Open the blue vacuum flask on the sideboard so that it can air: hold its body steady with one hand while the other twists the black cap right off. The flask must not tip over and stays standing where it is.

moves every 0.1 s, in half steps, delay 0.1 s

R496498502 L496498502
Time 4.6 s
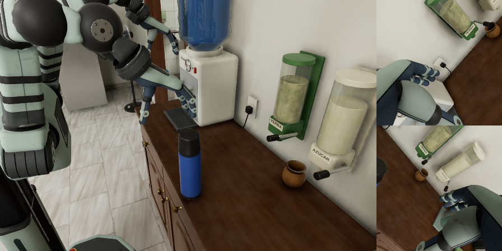C531 R488560357499600500592501539081t513490603i518589604m503589605r489590602e412518378 L479551445499600500408499461081t513510603i518411604m503411605r489410602e392525449

Lt500501500i500498500
Lt500507497i500492496m500495498r500498499
Lt500514493i500486492m500490494r500492496
Lt499517489i500481487m500483488r500488493
Lt500515488i500485489m500487490r500482488
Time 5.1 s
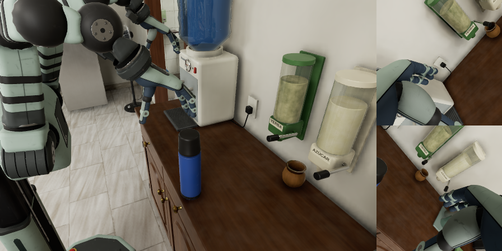C531 R488560357499600500592501539081t513490603i518589604m503589605r489590602e412518378 L479550445499600500408499461081t513520599i518403601m503404602r489405600e392525449

Lt500508492i500491491m500491493r500487490
Lm500494495
Lt500501498m500496497r500497497
Lt500500499i500500501m500499500r500501500
L496506502497500498500t500497503i500504504m500504504r500505504
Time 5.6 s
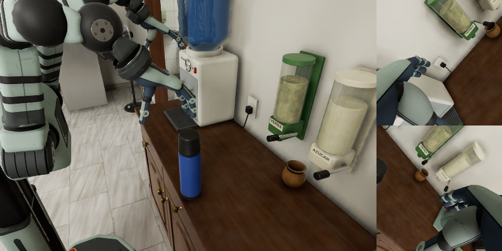C531 R488560357499600500592501539081t513490603i518589604m503589605r489590602e412518378 L479550445499600500408499461081t513531589i518390590m503390591r489390589e392525449

L497516501493500496500t500496505i500505504
L498534503484498492500t500496504i500507505m500505504r500505504
R496498502 L498554503474498489500t500497503m500504503
L498566503469500485500
L497570501467500484500t500498501
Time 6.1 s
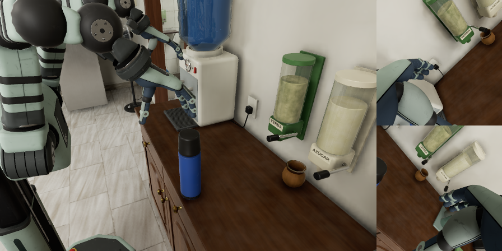C531 R488560357499600500592501539081t513490603i518589604m503589605r489590602e412518378 L479559444506599486408500460081t513526594i518398596m503396597r489396593e391523463

L498572499466500483500t500499500
L498572496466498483500t500495502i500504502m500503501
L498574496465498485500t500501500i500499500m500501500
L499576497465500485500t500500501i500501500m500501500
L501576498464500482500t500494504i500504502m500502501
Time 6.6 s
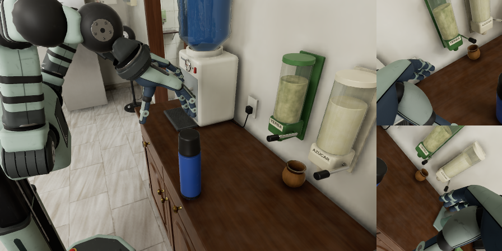C531 R488560357499600500592501539081t513490603i518589604m503589605r489590602e412517378 L480579443520588457409501459081t513523596i518399597m503399598r489396594e392529491

L500576500464498482500t500499500i500499499m500499500
L498578499466498483500t500501499
L499578497466500483500e525580565
L499576497466500483500
L501578498465500485500
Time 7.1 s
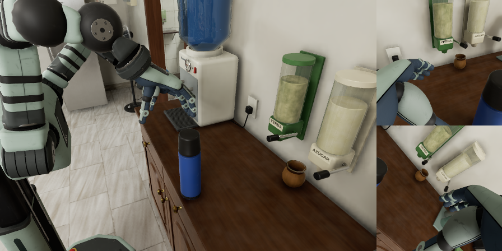C531 R488560357499600500592501539081t513490603i518589604m503589605r489590602e412517378 L481599441532566433409501458081t513523596i518398596m503398598r489396594e397546510

L502578497465500485500
L501578494464498482500
L504578490464498482500
L506576487464500482500
L508574484466500483500
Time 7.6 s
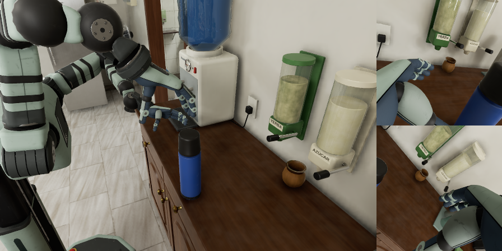C531 R488560358499600500592501539081t513490603i518589604m503589605r489590602e412517378 L482618439541537416410501457081t513523596i518398596m503398598r489396594e402574522

L508574479466498483500
L511566474466498483500e522628469
L511554471469498485500
L509540475477500488500
L506524483485500490500
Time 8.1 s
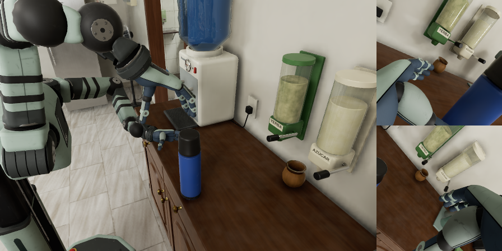C531 R488560358499600500592501539081t513490603i518589604m503589605r489590602e412517378 L485635433545506411411500455081t513523596i518398596m503398598r489396594e408606517

L502510489492500495500
hold
L498498499498500499500
hold
hold
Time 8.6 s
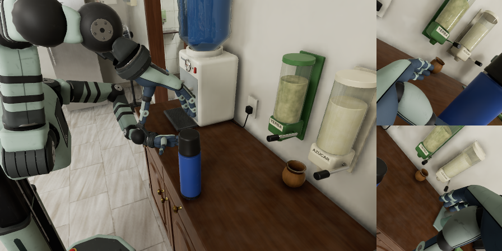C531 R488560357499600500592501539081t513490603i518589604m503589605r489590602e412517378 L486637431545500411411500455081t513523596i518398596m503398598r489396594e409613513

L505498489
L512498472
L522498453
L531498435
L534498430
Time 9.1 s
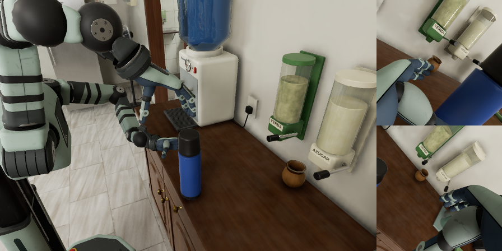C531 R488560358499600499592501539081t513490603i518589604m503589605r489590602e412517378 L490637424545500410410500455081t513523596i518398596m503398598r489396594e413614509

L533500431
L528500440
L522498450
L515496465t500496503i500503503m500504503r500504503
L508498479t500495503i500504503m500505503r500505503
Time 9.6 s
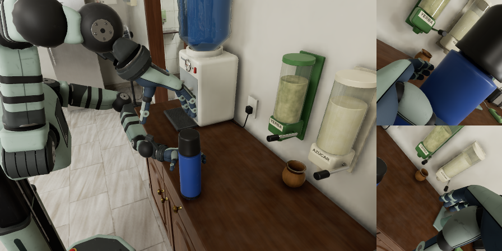C531 R488560357499600500592501539081t513490603i518589604m503589605r489590602e412517378 L498637407545500411411500455081t513523596i518398596m503398598r489397594e422616492

L502498489i500506504m500505504r500505503
Li500508504m500505503r500505503
Lm500505503r500504503
L497498501t500498501i500505503m500506503r500504503
Lt500498501i500504502m500505502r500504503
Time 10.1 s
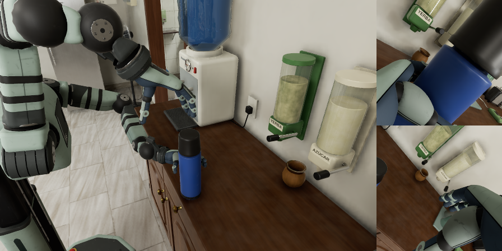C531 R488560357499600500592501539081t513490603i518589604m503589605r489590602e412517378 L499637406545500411411500455081t513518599i518407602m503406603r489404599e423616491

Lt500497502i500504503m500505502r500505503
Rt500499500i500502500 Lt500497502i500504502m500505501r500506502
Rt500494498i500507497m500504498r500502499 Lt500496502r500506501
Rt498487493i500514492m500511494r500508496 Lt500495502i500499499m500505500r500505500
Rt500483489i500517489m500517489r500513492 Lt500495502m500505500r500505500
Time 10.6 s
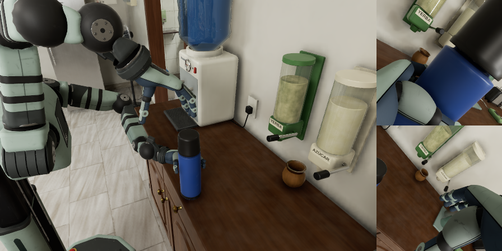C531 R489560357499600500592501539081t512484601i518595602m503594603r489592601e412517378 L499637406545500411411500455081t512512602i518411604m503414605r490413602e423616491

Rt500485488i500515489m500516488r500514491 Lt500496502m500505500r500505500
Ri500510491m500511491r500513490 Lm500505500r500505500
Ri500508492 Lt500497501m500505500r500505500
Rt501498498i500505494r500505495 Lt500502499m500505500r500505500
Ri500501497 Lm500505500r500505500
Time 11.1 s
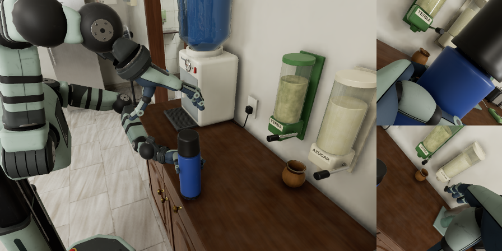C531 R488560357499600500592501539081t512470590i518610591m503610591r489609589e412517378 L499637406545500411411500455081t513509604i518411604m504421605r490420602e423616491

Lm500505500r500505500
R499500502 Lt500501500m500505500r500501500
R506504506500504500500 Lt500492502i500501500m499500500r500501500
R516510512501506503500e506502501 Lt501474504i500511503m500504500r500503500
R526514519500510504500e506502499 Lt502457501i500520504m500510499r500506500
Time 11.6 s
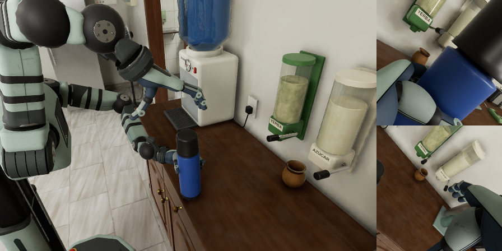C531 R490561358499600500593501537081t513469589i518610589m503610591r489611588e412518378 L499637406545500411411500455078t513510603i517414605m503424605r490423602e423616491

R532520525500512504500e506502501 Lt502450496i499526503m501516498r500509500
R536526529500516504500e510502506 Lt501454495m500517497r500510500
R539530539500518504500e512502507
R541534547499520506500e512504507
R538538552499524506500e511504509
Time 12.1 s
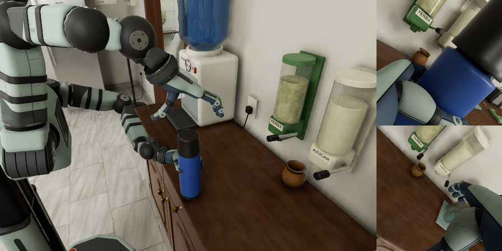C531 R500568366493600500597506525081t513469589i518610589m503610591r489611587e414518379 L499637406545500411411500455068t513501605i517417606m503425605r489423602e423616491

R535540557499528506500e511504512
R529540563500530504500e510504514
R521540565498534503500e509506515
R513540567496536502500e507506519 Lt500457495i500523502m501516497
R504536566497536501500e507506519
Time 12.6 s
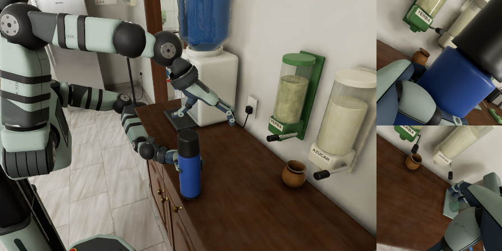C531 R508579381488599502599512498081t513469589i518610589m503610591r489611587e416519381 L499637406545500411411501455068t513501605i517417606m503425605r489423602e423616491

R494534562497538498500e506506518
R487532558496538495500e506506518
R482526552496536495500e506506518
R478520547497532493500e506506518 Lt499457495m501517497r501510500
R472518544495530492500e504506517
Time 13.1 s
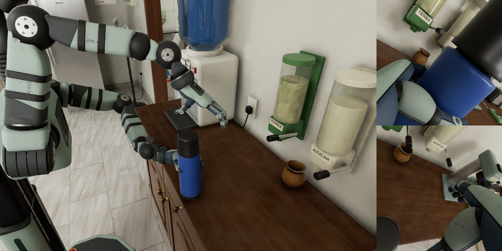C531 R507587397491600503593510465081t513469589i518610589m503610591r489611587e416520386 L499637406545500411411500455067t513502605i517420607m503425605r489424602e423616491

R471512536495526492500e503506514
R470508529495522492500e503506511
R474506524498518492500e503504511
R477504518497514493500e504504509
R483500513499510494500e505504508
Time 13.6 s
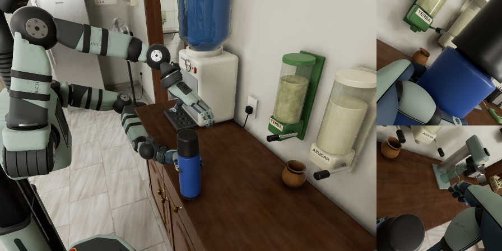C531 R500590405498600501584502446081t513469589i518610589m503610591r489611587e416521389 L499637406545500411411500455066t513502604i517420607m504425605r490424602e423616491

R489500507499506497500e504502505
R493498503
Lt498457495i501519501
hold
hold
hold
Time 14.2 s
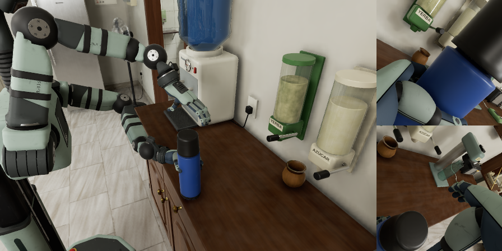C531 R499590407500600500582500443081t513469589i518610589m503610591r489611587e416521389 L499637406545500411411500455065t513501604i518422607m504425605r490424602e423616491

hold
R496498500
R494498499
hold
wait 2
R498516499t500502502i500498503m500498502r500498502e519504496
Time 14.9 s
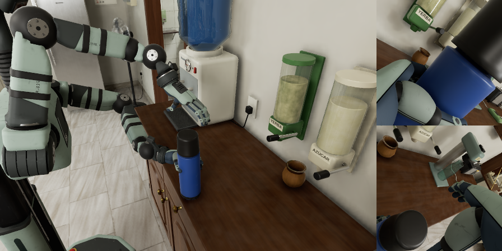C531 R498590407500600500582500443081t513469589i518610589m503610591r489611587e415521389 L499637406545500411411500455065t513501604i518422607m504425605r490424602e423616491

R498534496t500505505i500495505m500494505r500494505e532506490
R499550497t500509507i500491507m500491507r500491507e535508493
R499556497t500510508i500489508m500489508r500490508e534510502
R498554499t500508506i500489508m500489508r500489508
R497544501t500505503i500490506m500490506r500490507
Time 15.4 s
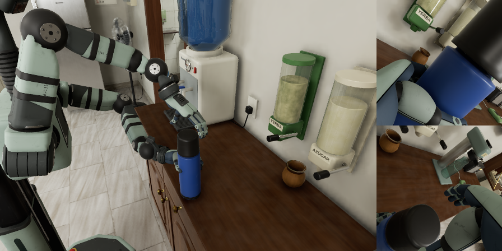C531 R498602406500600500582500443081t513478597i518600598m503600599r489601596e421522388 L499637406545500411411500455065t513501604i518422607m504425605r490424602e423616491

R497530501t500504502i500490506m500490505r500490505
R496518500t500505503i500490505m500490503r500490503 Lt498458495i500516501r501511500
Rt500507504i500489503m500489502r500489501
Rt500508503i500489501m500489500r500489500
Rt500509503i500490500m500490500r500494500
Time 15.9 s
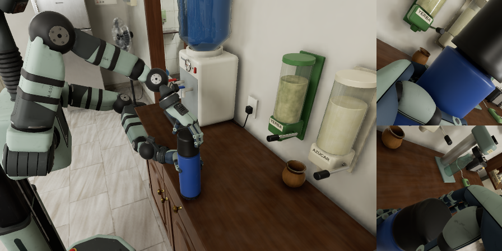C531 R498607406500600500582500443081t513488603i517582606m503582605r489582602e425523388 L499637406545500411411500455065t513501604i518422607m504425605r490424602e423616491

Rt500505502i500505499m500496500r500495500
Rm500495500r500494500
Rt500505500m500499500
Rt500518503i500489501m500495500r500498500
Rt501534501i500479501m500490499
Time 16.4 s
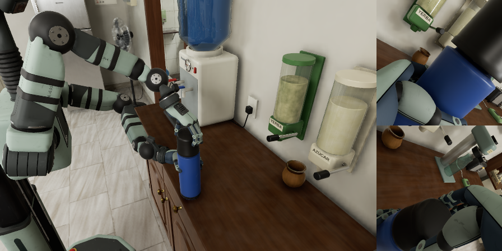C531 R498607406500600500582500443074t513495604i517585606m503578605r490575602e425523388 L499637406545500411411500455065t513501604i518422607m504425605r490424602e423616491

R498500499t502547496i499472500m500484498
Ri499476499
Rt501545494m501483497r500499500
hold
Rt501543494
hold
R498500499499496497500
R498498499499486497500
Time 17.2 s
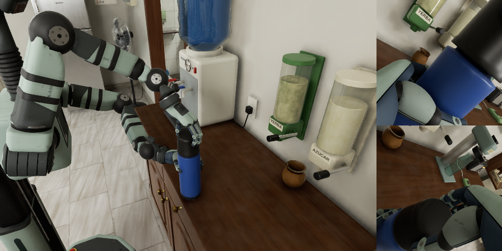C531 R498607406499600500582501443066t513500606i518579606m503578605r490575602e425523388 L499637406545500411411500455065t513501604i518422607m504425605r490424602e423616491

R498498499498468499500
R498498499498446499500
R498498499498426499500t495543495i500477500
R498498499500412500500t489542494i502476499m503483498
R497498501501404498500t486542494
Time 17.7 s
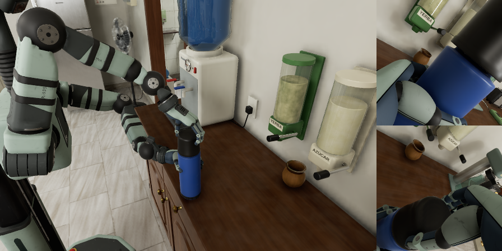C531 R498607406499600500597501475064t524501605i515579606m501577605r489574602e424521379 L499637406546500411411500454065t513501604i517422607m504425605r490424602e423617491

R497498501501400498500t485542494
R497498501500402500500
R497498501500402500500t497542494m501480497r500493500
R497498501500402500500
R498498499500404500500t502542495i498477500
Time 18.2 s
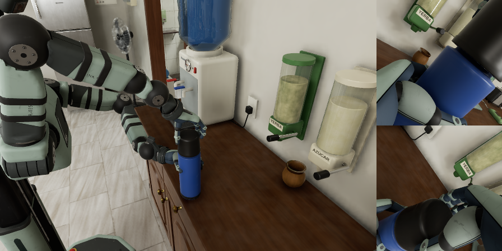C531 R498607407500600500582500557065t509500605i519578606m504579605r489575602e429522354 L499637406545500411411500455065t513501604i517422607m504425605r490424602e423616491

R498498499499404502500r500496500
R497498501497404501500
R497498501497418501500t502542495r501498500
R497498501499438502500 Lt497460496i500516502m500517498r500511500
R497498501499462502500t500522501i499488501m501490500r500499500
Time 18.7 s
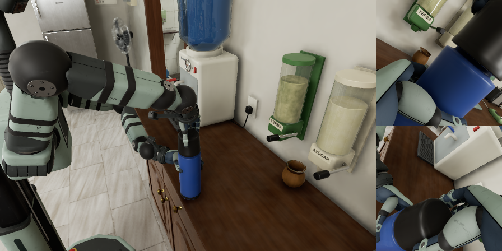C531 R498607406501600500513500599066t511500605i519578606m503578605r489574602e441531346 L499637406545500411411500455065t513501604i517421607m504425605r490424602e423616491

R496498500499482502500t499500500i500499500m500500501r499500500
Rt499500500i500501500m500501500
Rt499500500r500501500
R496498502498500499500t498501500i500501500m500501499r500502500
Rt498501500m500501500r500502500
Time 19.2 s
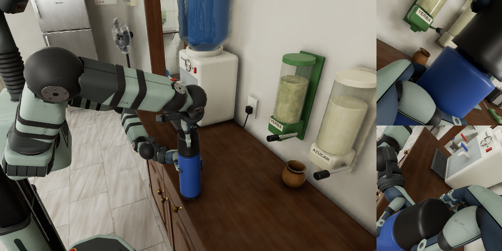C531 R498607406500600501496499600071t512497605i519581606m503580605r489575602e444533346 L499637406545500411411500455067t512501604i517419606m503425606r489424602e423616491

Rt498497499i500504499m500505500r500506500
Rt499491497i500509497m500511499r501510500
Rt500484493i499513495m500514497r501515498
Rt501487494r501515497
R497500501t502494497
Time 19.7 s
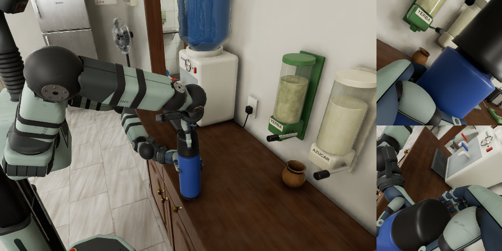C531 R498607406500600500495500600081t511485601i518591603m503592603r489588601e444533347 L499637405545500411411500455067t512501604i517419607m503425606r489424602e423616491

Rt503500500
R497498501500510500500t502502501r500502499
R497498501500526500500
R497498501500552500500
R496498502500580500500t499500500
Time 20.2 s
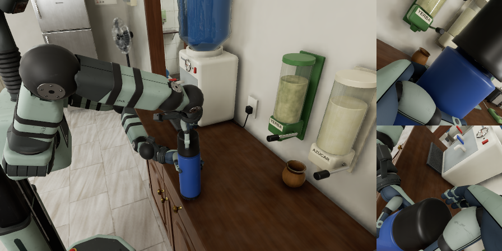C531 R498607406500600500508500600081t514484600i518595601m503596602r490596599e442532346 L499637406545500411411500455067t512501604i517419607m503425606r489424603e423616491

R496498500500598500500
R496498500501602498500
R497498501501606498500
R499498502500606500500e462470580
R499498502500606500500
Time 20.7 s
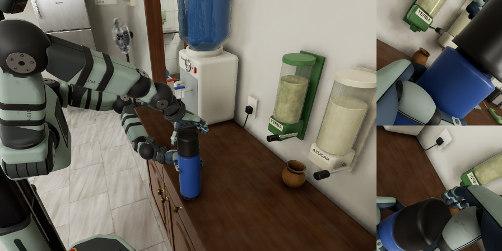C531 R498607406500600500583500555081t513484600i518595601m503596602r490596599e430523352 L499637406545500411411500455067t512501604i517419607m503425606r489424603e423616491

R498498503500604500500
R496500502501606498500t500503502i500497502m500496502r500496502
R497500501501604498500t500506503i500494503m500493503r500493503
R497498501501590498500t500509504i500491504m500490503r500490503
R497498501500568500500t500511503i500490503m500489501r500489502 Li500517502m501516498r501510500
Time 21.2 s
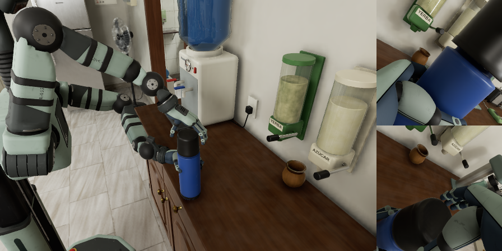C531 R498607406500600500591500460081t513488603i518589604m503589605r490590601e423522384 L499637406545500411411500455067t512501604i517419607m503425606r489424603e423617491

R497500501500542500500t500510502i500491502m500489501r500490501
R498500499500518500500t500507501i500494500m500494500r500495500
R497498498i500496500m500495500r500496500
Rt500490498i500496500m500496500r500496500
Rt500508501i500496501m500498500r500495500
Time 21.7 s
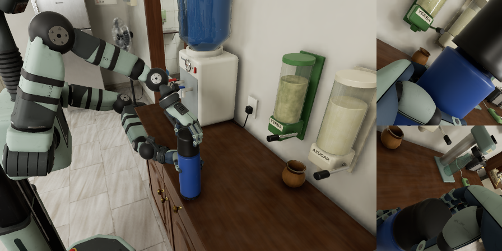C531 R498607406500600500582500443070t513497604i518580605m503579605r490580602e424524389 L499637406545500411411500455067t512501604i517419606m503425606r490424603e423616491

Rt501528500i500487501m500494500
Rt502547495i499478499m500489499
Rt502546492i499473498m500485498
Ri499471498m501484498r500499500
R498498499500490500500m501483498r500498500
R498498499500474500500
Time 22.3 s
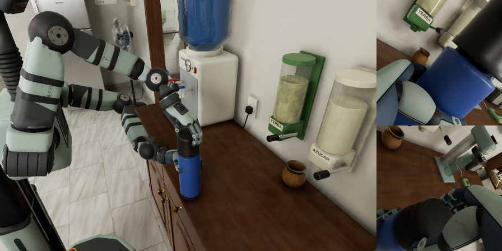C531 R498607406500600500582500443065t513501605i518579606m503579605r490576602e424524389 L499637406545500411411500455067t512501604i517419606m503425606r490424603e423616491

R498498499500448500500
R497498498500420500500r500493500
R497498498500402500500
R498498499500396500500
R498498499500394500500t500544492r501496500
